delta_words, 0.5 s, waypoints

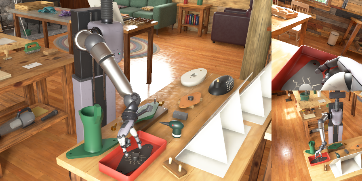R 1 666 927, 39 84 -38, -70 0 -71, 40, tips 13 3 104, 13 75 105, 5 37 62, -8 34 55. Base. Camera 712, 1 41 91, 100 -2 0

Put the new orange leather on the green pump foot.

R right 113 up 76 away 127 tipaway 1 ccw 23 close 4t500503500i500498500m500500501r500500501 B500500500
